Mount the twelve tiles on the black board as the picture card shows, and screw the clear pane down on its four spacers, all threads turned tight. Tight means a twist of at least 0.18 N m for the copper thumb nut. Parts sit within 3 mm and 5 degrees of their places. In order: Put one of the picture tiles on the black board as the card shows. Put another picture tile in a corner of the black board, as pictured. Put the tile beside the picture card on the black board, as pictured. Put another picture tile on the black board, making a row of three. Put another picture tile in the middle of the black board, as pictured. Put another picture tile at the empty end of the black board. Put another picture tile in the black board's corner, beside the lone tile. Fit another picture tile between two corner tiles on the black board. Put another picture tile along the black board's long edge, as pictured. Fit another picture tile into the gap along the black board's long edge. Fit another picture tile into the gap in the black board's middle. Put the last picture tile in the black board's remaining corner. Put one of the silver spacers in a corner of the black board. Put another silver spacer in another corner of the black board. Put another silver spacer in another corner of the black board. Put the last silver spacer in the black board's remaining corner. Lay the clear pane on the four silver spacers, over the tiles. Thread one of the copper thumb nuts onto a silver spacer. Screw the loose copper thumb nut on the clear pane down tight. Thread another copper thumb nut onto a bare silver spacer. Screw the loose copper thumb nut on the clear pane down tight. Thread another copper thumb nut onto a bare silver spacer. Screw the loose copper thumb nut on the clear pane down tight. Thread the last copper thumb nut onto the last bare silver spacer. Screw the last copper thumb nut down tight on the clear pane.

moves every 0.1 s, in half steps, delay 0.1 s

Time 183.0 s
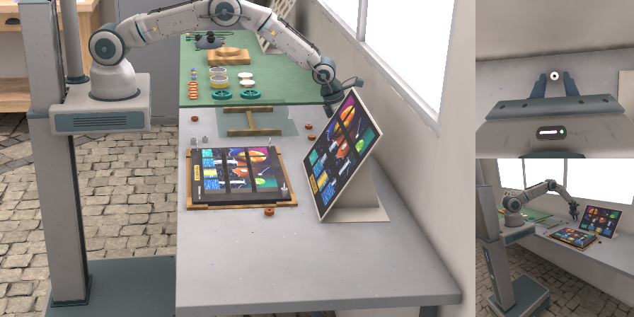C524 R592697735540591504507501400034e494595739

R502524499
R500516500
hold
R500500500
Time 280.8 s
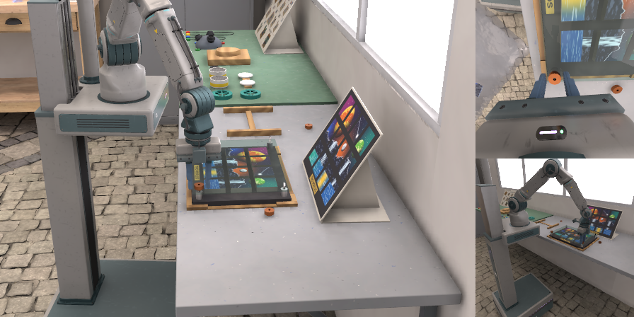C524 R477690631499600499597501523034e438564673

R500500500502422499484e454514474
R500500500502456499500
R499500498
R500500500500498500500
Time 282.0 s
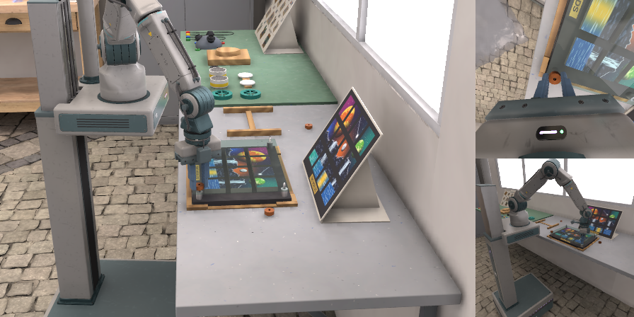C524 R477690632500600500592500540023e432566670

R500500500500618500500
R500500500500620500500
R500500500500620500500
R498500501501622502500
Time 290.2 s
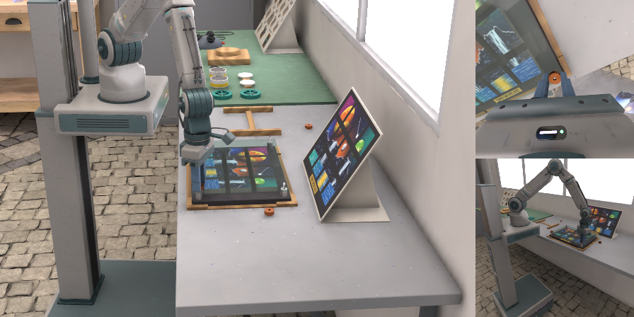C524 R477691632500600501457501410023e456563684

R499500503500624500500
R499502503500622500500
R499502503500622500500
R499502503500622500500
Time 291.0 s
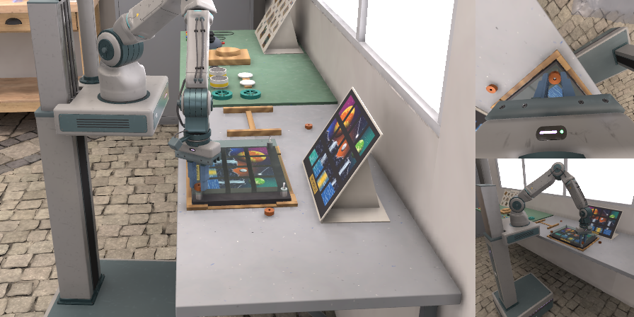C524 R477691632501600499420501560023e473569694

R499502503500624500500
R499502503500624500500
R501502502500622500500
R501502502500622500500
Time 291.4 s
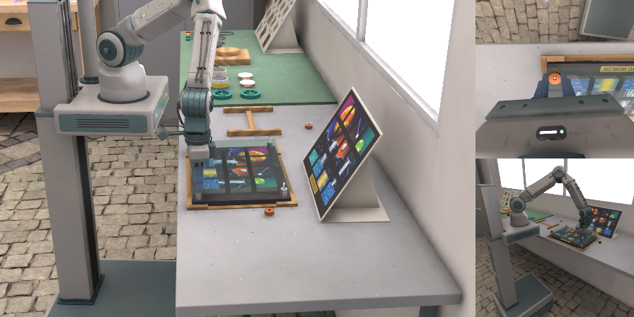C524 R477691632500600499496501600023e480574699

R501502502500622500500e536534523
R501500502500624500500
R501500502500624500500
R501500502500620500500
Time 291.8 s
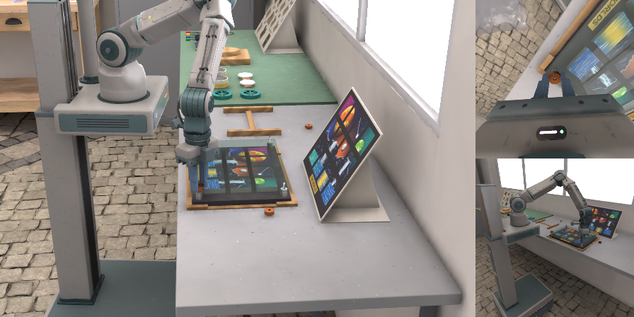C524 R477691631499600499575501566023e487581703

R501500502500602500500
R501500502500580500500
R501500502500546500500e511516508
hold
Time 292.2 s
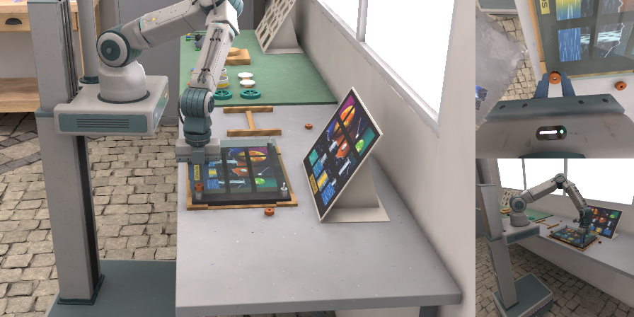C524 R477691631499600500600501499023e491586706

R501500502500502500500
hold
R501500502500496500515
R501500502500474500511
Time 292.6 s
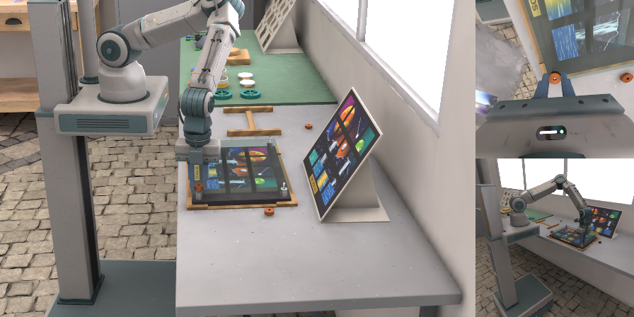C524 R477691631499600500600501491023e492587706

R500500500500446500500
R497500499500414500500
R497500499500390500500
R500500500500378500500e476472483
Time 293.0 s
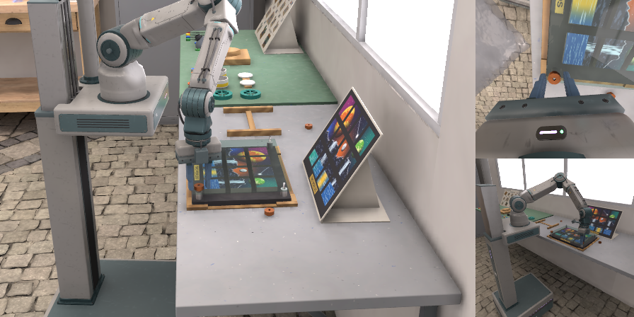C524 R477691632499600500593501536034e490584705

R500500500500376500500
R500500500500376500500
R500500500500376500500
R500498500500376500500
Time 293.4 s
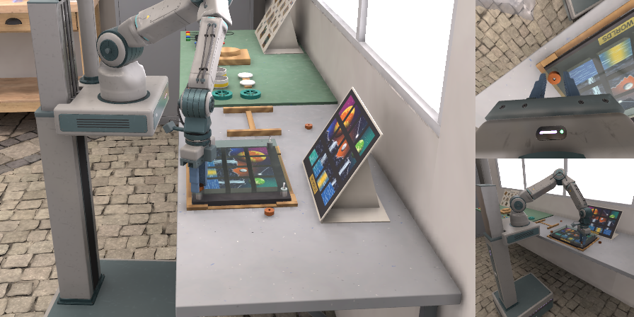C524 R477691632500600499531501595034e484578701

R500498500500376500500
R499500498500376500500
R500500500500376500500e469480477
R500500500500376500500
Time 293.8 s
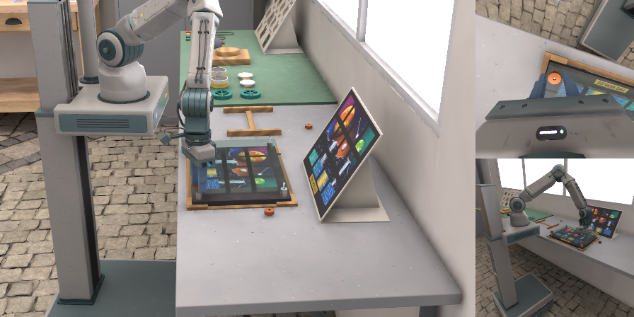C524 R477691632501600499445501584034e477572696

R501502502501376502500
R500500500500376500500
R500498500502376499500
R500498500502376499500
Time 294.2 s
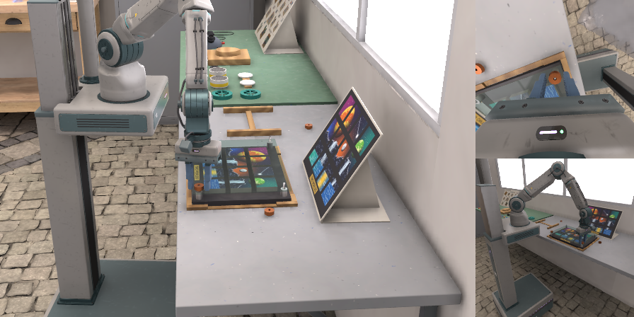C524 R477691632501600500400501510034e470568691

R500500500500376500500
R500500500500376500500
R498498501500378500500
R498500501500378500500
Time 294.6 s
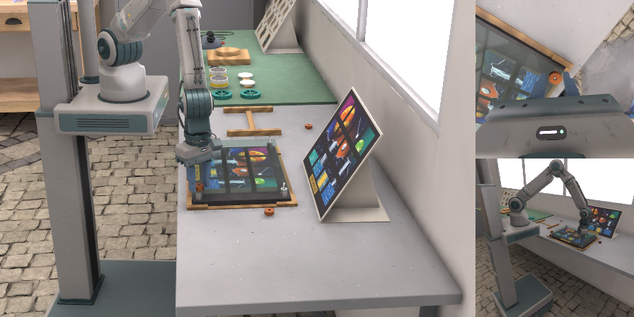C524 R477691632501600501430501428034e461565686

R500500500500376500500
R500500500500376500500
R500498500500376500500
R500498500500376500500
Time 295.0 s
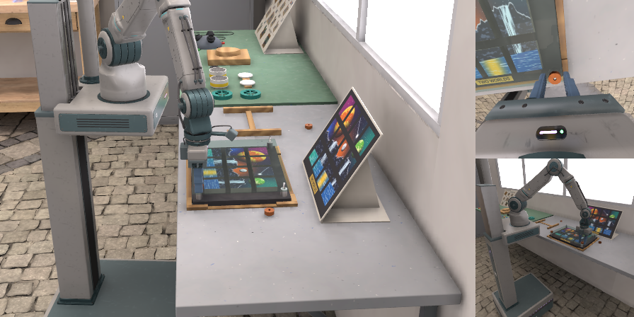C524 R477691632500600501512501401034e452563681

R500498500500376500500
R500500500500378500500
R500502500500380500500
R500502500500398500500
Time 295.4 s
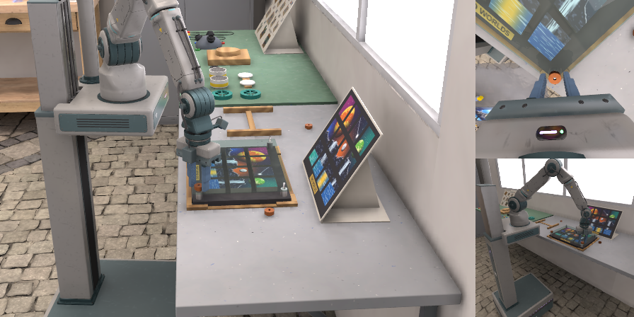C524 R477691632499600500585501447034e444563676

R500500500500422500480
R501500502502456499500
hold
hold
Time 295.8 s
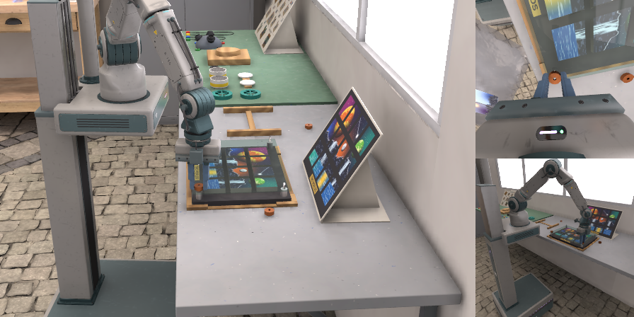C524 R477691631499600500600501492023e438564673

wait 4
R501500502
hold
hold
R501500502500530500500
R501502502500562500500e526494516
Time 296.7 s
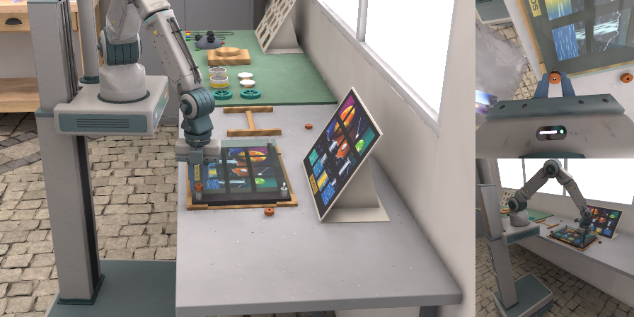C524 R477691631499600500600501491023e438565672

R501502502500590500500
R501500502500608500500
R501502502500618500500
R501502502500620500500
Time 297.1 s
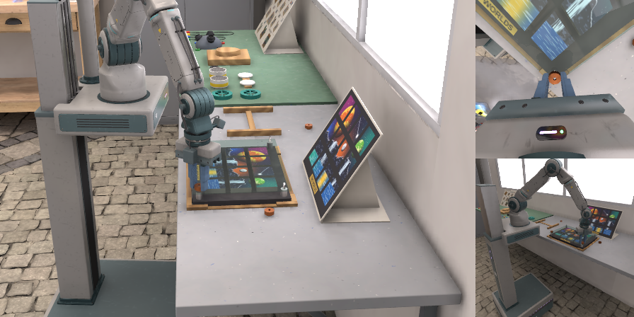C524 R477691631499600501578501438023e444564676

R501502502500618500500
R501502502500618500500
R501500502500620500500
R501500502500620500500
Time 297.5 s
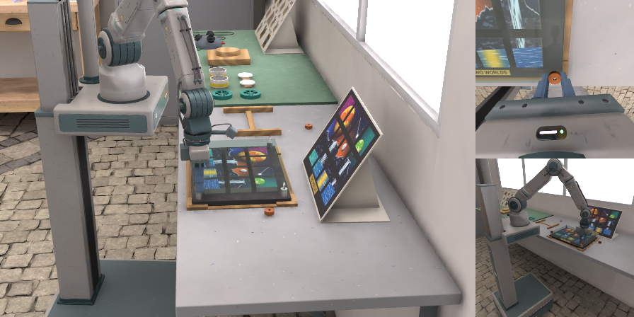C524 R477691632500600501505501400023e451563681

R501500502500620500500
R499500503501620502500
R499500503501620502500
R499502503500618500500
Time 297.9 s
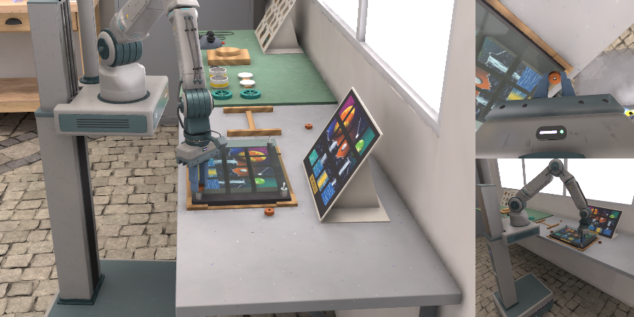C524 R477691632501600500427501432023e460564685

R501502502500618500500e547516528
R501502502500618500500
R501502502500620500500
R501502502500620500500
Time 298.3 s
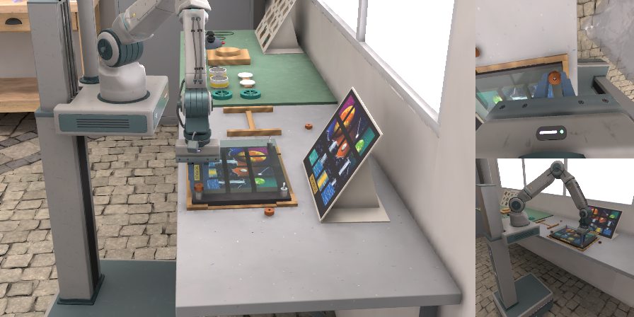C524 R477691632501600500400501510023e468567691

R501502502500618500500
R501502502500618500500
R502502504500620500500
R502502504500620500500
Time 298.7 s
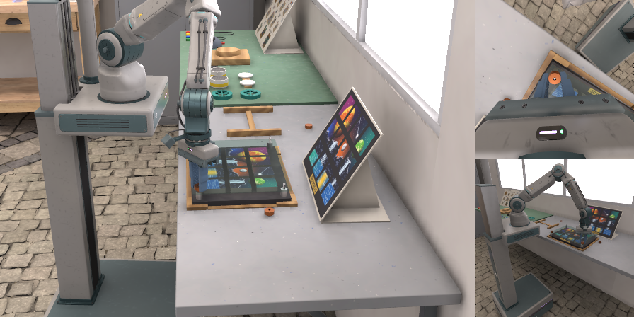C524 R477691632500600499442501582023e476571696

R502502504500618500500
R502502504500616500500
R502502504500600500500
R502502504500582500500
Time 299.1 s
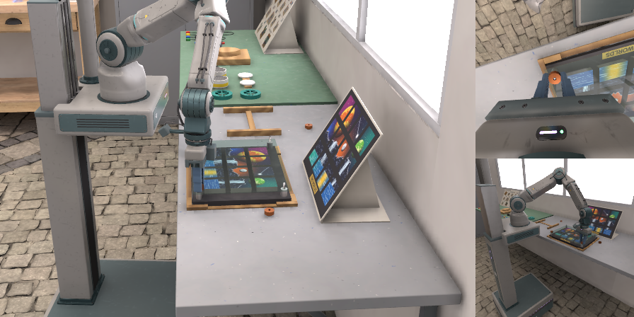C524 R477691631500600499524501597023e483577700

R502502504500566500500
R502502504500552500500
R502500504500530500500
hold
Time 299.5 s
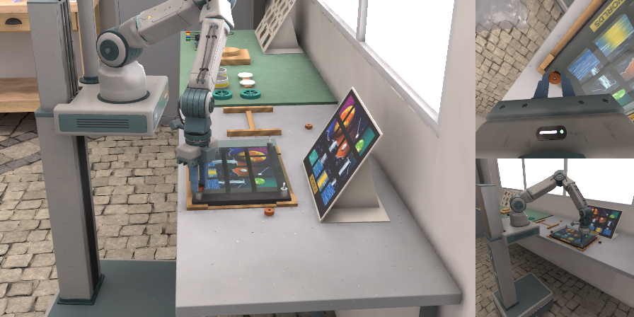C524 R477691631499600499567501574023e487580703

R502500504502504499500
hold
hold
R502500504500502500515
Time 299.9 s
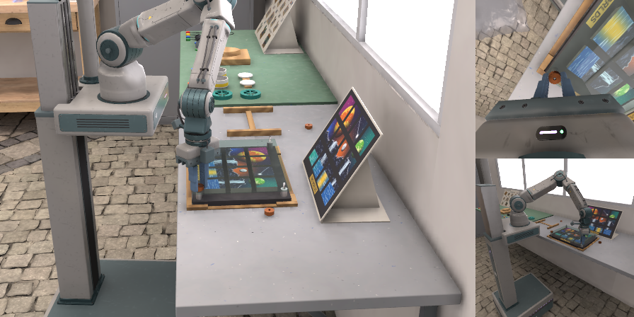C524 R477691631499600499570501571023e487580703

hold
hold
hold
hold
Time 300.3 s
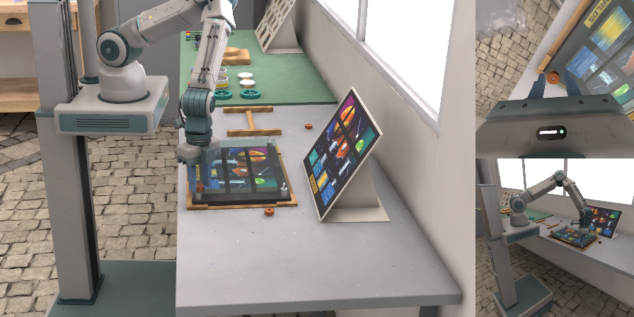C524 R478691632499600499571501570038e487580703

hold
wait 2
R497500499
R496500497
hold
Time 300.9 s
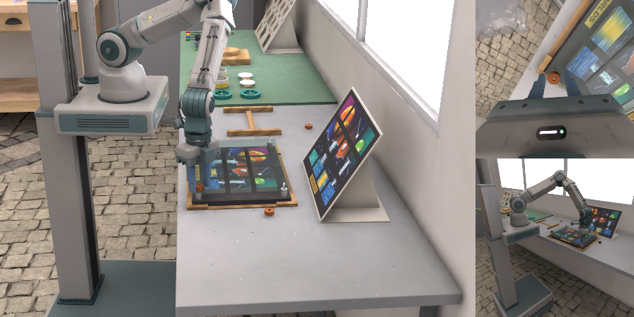C524 R477691632499600499571501570038e487580703

hold
hold
R500486500
R501470502500498500500e499488512
R504454507500494500500e497476521
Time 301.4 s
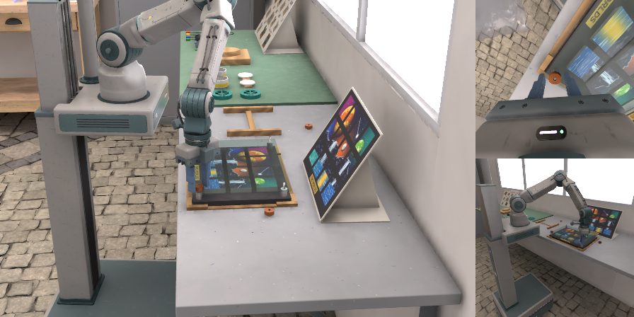C524 R477690631499600499571501570038e487580703

R509448518502486499500e493466530
R527458542500460500500
R548476572500430500504
R563492598500408500500
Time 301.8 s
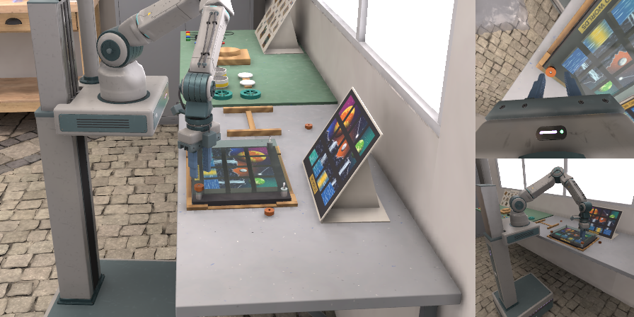C524 R480681635500600499561501579038e485573709

R568500607500398500500
R572502612500394500500
R577502614501392502500
R577500616501392502500
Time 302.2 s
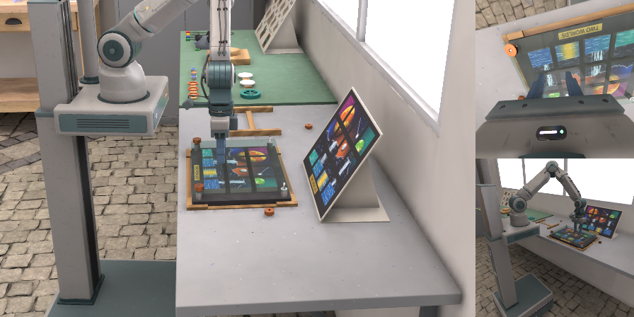C524 R494680657500600499495501600042e483563723

R574498615500392500500
R571498614502392499500
R570500613502394499500
R571500614500394500500
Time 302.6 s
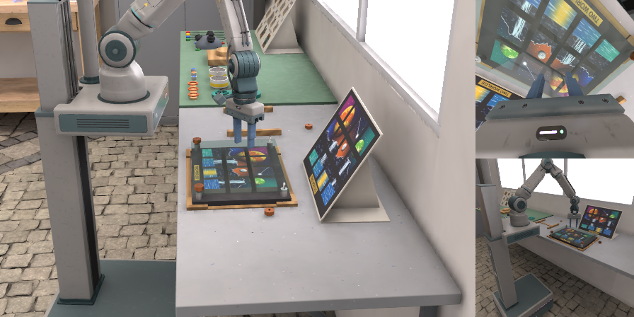C524 R509680681501600499426501567042e479557734

R571500619500394500500
R571500619500392500500
R572502616501392502500
R573502613501394502500
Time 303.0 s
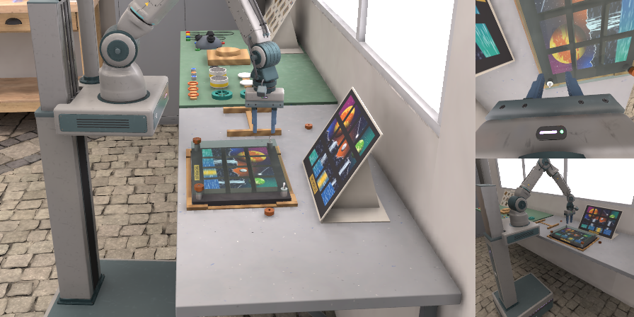C524 R524680706501600500400501495042e478555742

R573502613502394499500
R573502613502394499500e517518530
R573502613502392499500
R574500615500392500500
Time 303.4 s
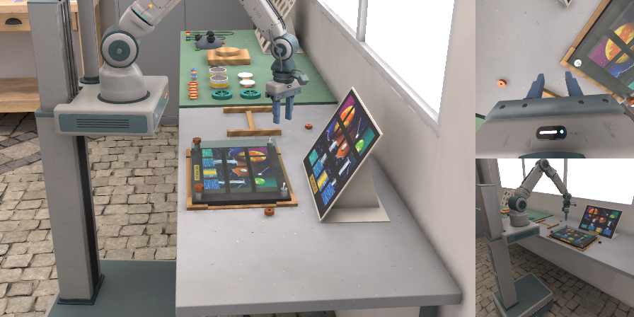C524 R539680729500600500432501427042e481558748

R575496613500394500500
R571498610500394500500
R563506603502396499500
R549528583502410499500
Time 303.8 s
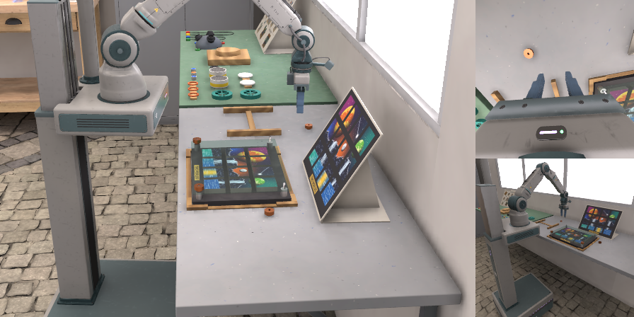C524 R554680753499600500503500400042e486565753

R534548557502428499500
R519558531500454500500
R509552514500478500500
R500534504
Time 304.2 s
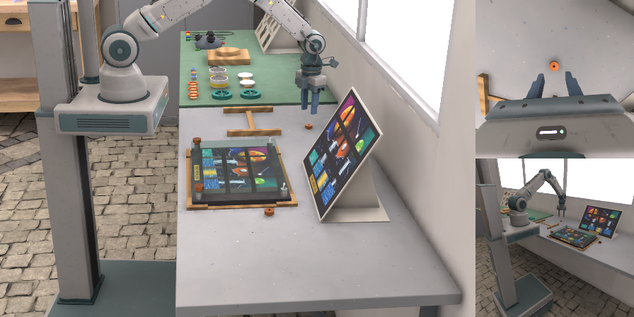C524 R562688766499600500554501416042e493576755

R498516501
R500504500
hold
R500500500
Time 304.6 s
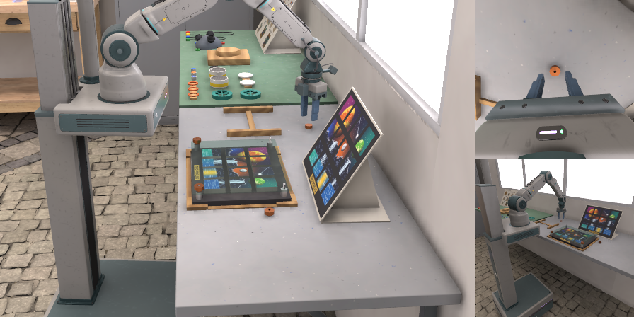C524 R562693766499600500556501417042e495579755

hold
R500500500
R500508500
R500518500
R500528500
R500532500
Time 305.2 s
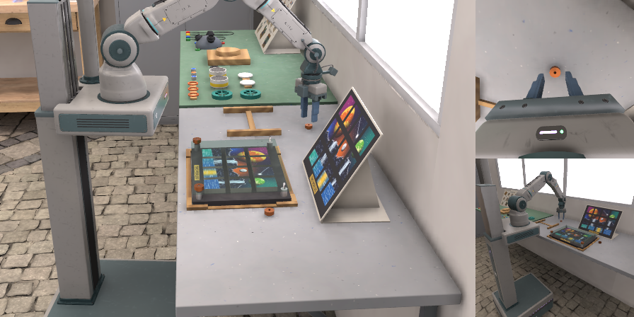C524 R562695766499600500556501417042e495580756

R498530501
R498522501
R497514499
R499506498
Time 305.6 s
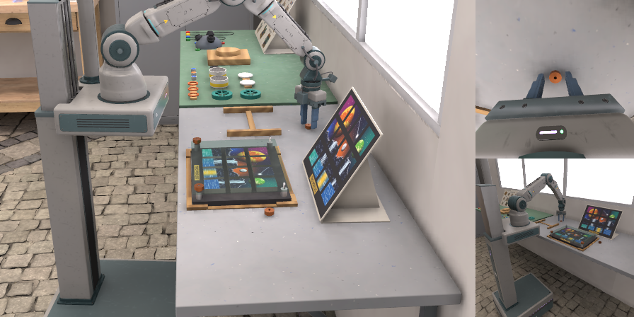C524 R562701767499600500556501417042e497583756

hold
R500500500499500498476
hold
hold
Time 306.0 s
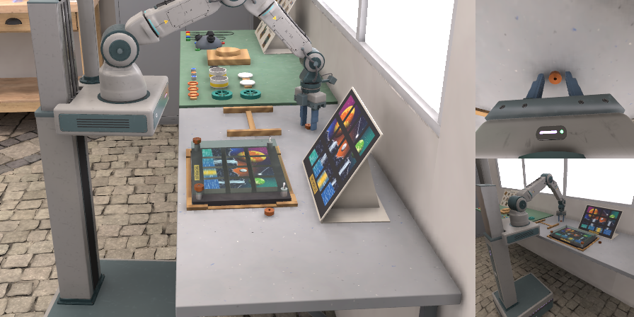C524 R562702766499600500556501417042e497584756

hold
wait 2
R502480499500500500490
R501460497500498500500
R499432494500494500500
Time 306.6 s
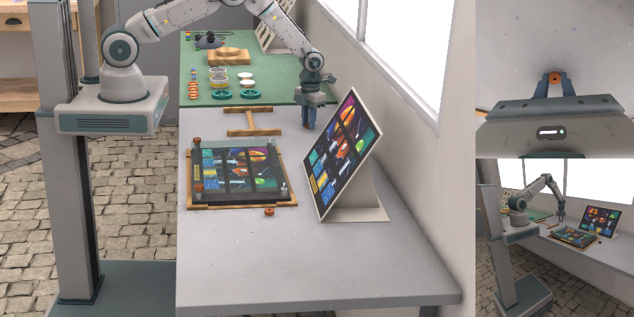C524 R562701766500600500556500417024e497583756

R494418487501484502500
R481416469501458502500
R464432449500428500500
R451458431500404500500
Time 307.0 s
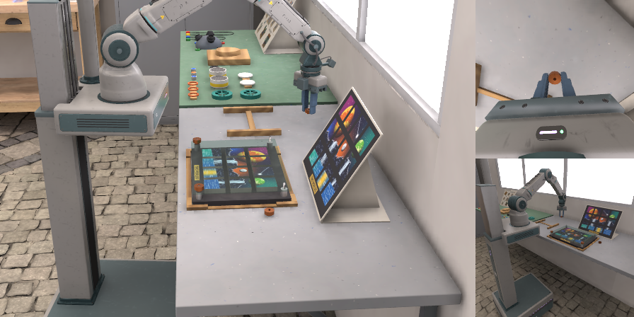C524 R560685763499600500567501426024e492573752

R447482423500392500500
R447496423501388502500
R445498424501388502500
R444500421500388500500
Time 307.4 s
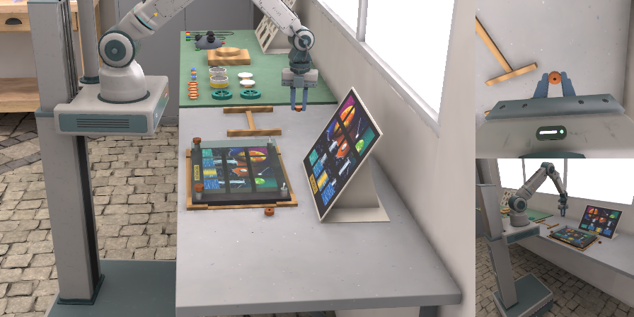C524 R550680748500600500600500490024e485563736

R445502420500386500500
R445502420500386500500e463484424
R446502422500388500500
R447500423500388500500
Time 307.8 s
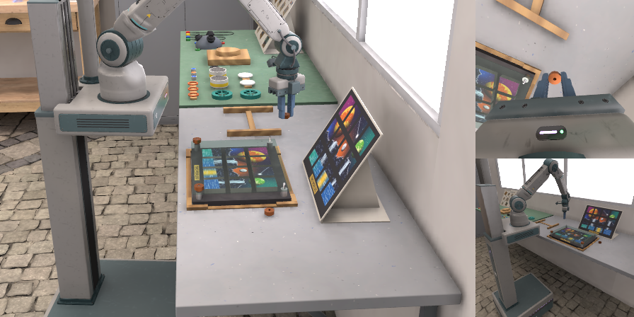C524 R539680732500600500575501566024e478559719

R452502425500390500500
R461510439500404500500
R471518459501422502500e478522433
R484524481500452500500e492528446
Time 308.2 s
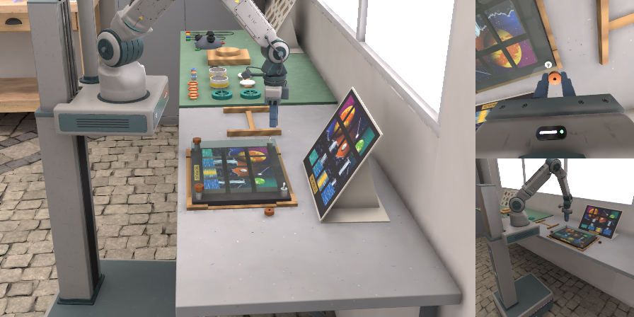C524 R529681717500600499509501600024e469558704

R494526492500478500500e500526464
R497518499500492500500e504518480
R500508500e503512488
R500504500e501506493
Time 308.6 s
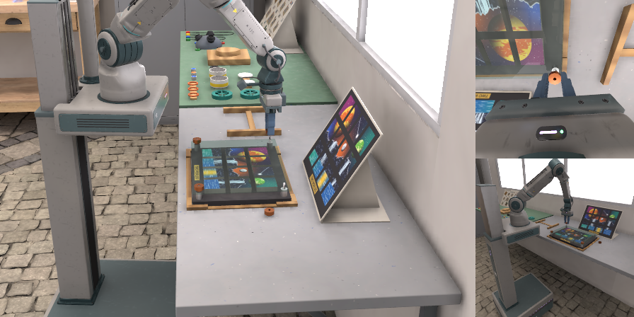C524 R527686714500600500485500599024e468563695

Re501504497
hold
hold
hold
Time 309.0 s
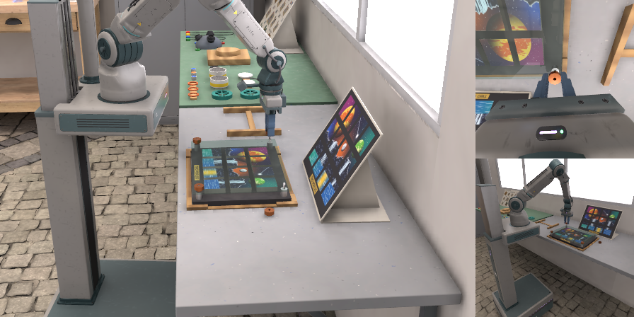C524 R527686714500600500485500599024e469564694

R500506500
R501512502
R501516502
R501516502
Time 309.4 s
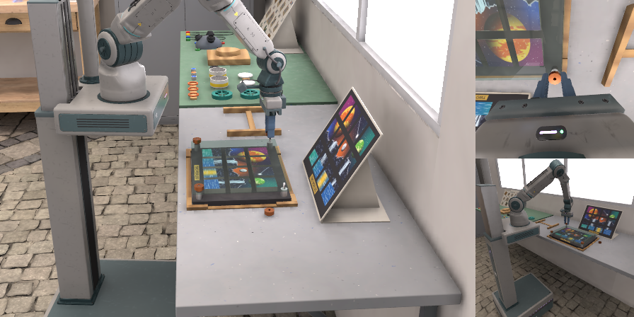C524 R527688715500600500485500599024e469565694

R500514500
R500512500
R500508500
hold
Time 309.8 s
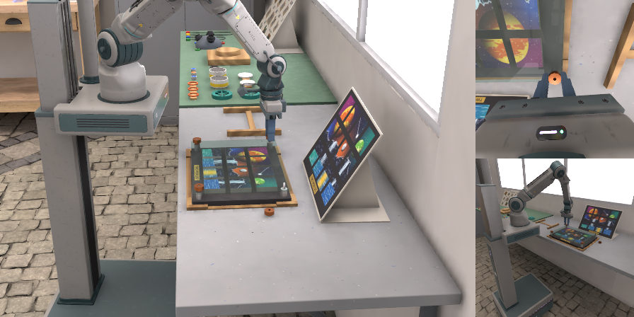C524 R527690715500600499485501599024e471566694

hold
R498504501500528500500
R498504501500560500500
R498504501500590500500
